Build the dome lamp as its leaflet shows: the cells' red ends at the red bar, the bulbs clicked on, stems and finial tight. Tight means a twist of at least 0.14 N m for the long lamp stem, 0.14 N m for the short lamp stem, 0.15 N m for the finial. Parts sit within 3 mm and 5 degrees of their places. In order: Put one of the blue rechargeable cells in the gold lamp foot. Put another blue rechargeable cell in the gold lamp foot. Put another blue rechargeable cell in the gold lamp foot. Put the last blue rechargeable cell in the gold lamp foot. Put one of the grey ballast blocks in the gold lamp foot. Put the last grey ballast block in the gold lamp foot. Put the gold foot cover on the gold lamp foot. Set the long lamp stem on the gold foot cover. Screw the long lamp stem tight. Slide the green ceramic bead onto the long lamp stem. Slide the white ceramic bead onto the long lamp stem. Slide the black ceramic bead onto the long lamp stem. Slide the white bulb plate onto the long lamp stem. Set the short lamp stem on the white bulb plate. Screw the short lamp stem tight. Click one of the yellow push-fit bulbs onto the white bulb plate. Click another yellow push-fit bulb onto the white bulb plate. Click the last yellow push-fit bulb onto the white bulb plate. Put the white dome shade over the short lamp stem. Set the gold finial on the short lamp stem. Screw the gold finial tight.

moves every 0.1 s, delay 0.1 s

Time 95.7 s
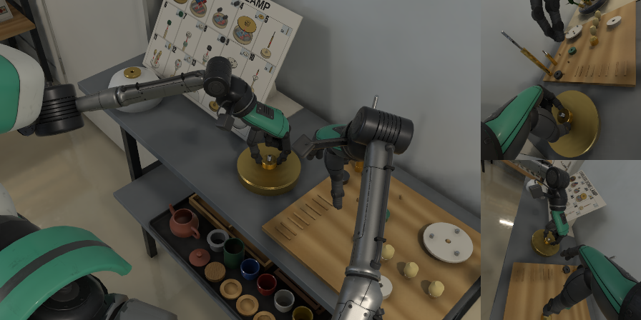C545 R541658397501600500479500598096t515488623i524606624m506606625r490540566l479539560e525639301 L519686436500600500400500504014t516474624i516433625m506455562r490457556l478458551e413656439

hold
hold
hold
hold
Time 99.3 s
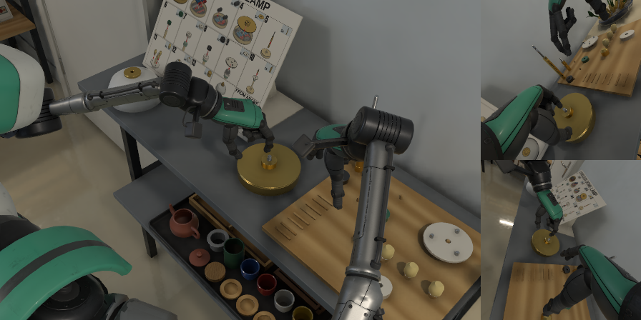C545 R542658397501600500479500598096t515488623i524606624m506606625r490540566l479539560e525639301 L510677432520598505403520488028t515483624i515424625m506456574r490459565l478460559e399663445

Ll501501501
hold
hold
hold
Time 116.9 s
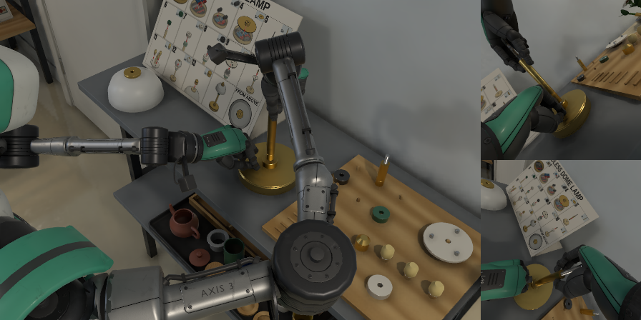C545 R520652436500600500540500592009t513535624i525560625m506558624r490540560l479540554e525626333 L509688431547586519421551467000t511448619i517443627m507456569r490458561l479460556e387680438

R501502504500556500500i498492498r500501497l500500498e490484529
R502502505500558499500e485486538
R502502505500558499500e479489547
R502502505499558499500t506515495m500494498r499501499l500501499e474486546
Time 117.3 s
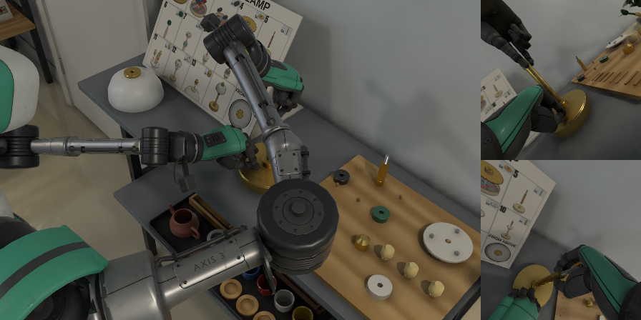C545 R520652436499600501591500541009t513535624i524559625m506558624r491541557l479540552e521622343 L509688431547586519421551467000t511448619i517443627m507456569r490458561l479460556e387680438

R503503505499558499500e466472546
R503502504499547499500e467470537
R504501504499525499500t507515495r500501499l500501499
hold
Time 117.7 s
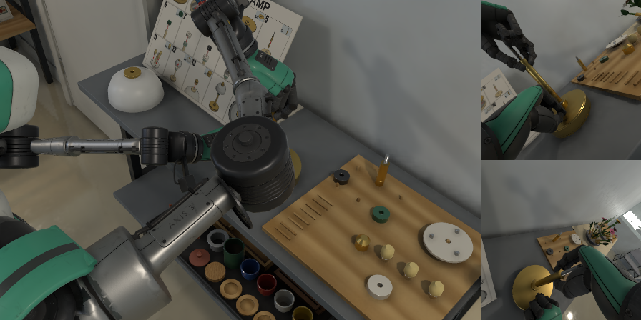C545 R520652436500600500594500467009t513535624i524559625m506558625r490542556l478541552e507612361 L509688431548586519421551467000t511448619i517443627m507456569r490458561l479460556e387680438

R504502503500501500500
hold
hold
R503503503
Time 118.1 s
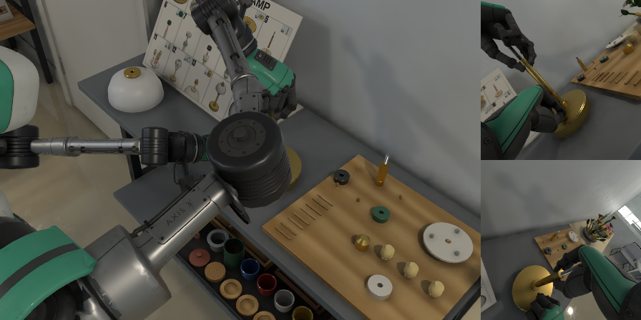C545 R520652436501600500594500466009t514535624i524559625m506558625r490543556l478542551e507612361 L509688431547586519421551467000t511448619i517443627m507456569r490458561l479460556e387680438

hold
hold
hold
R504502504499498501500t504510497i498495498m500496498
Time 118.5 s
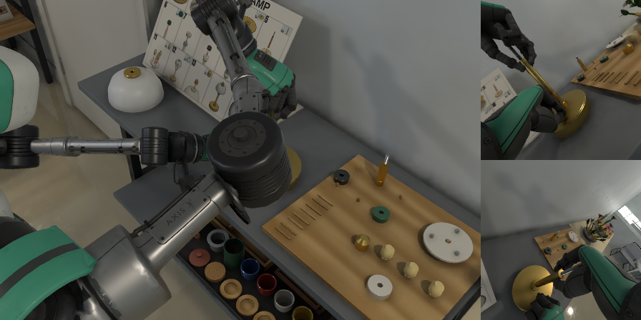C545 R520652436501600500594499466009t514535624i524560625m506558625r490543556l478542551e507612361 L509688431547586519421551467000t511448619i517443627m507456569r490458561l479460556e387680438

R505501504499492501500t501502500i500499500m500499500e502492493
R505502504500472500500t500499500i500501500m500501500e514487477
R505502503500452500500t500499500i501501500m500502500e524492461
R504503502499442501500t500499500i500503500m500502500e530504453
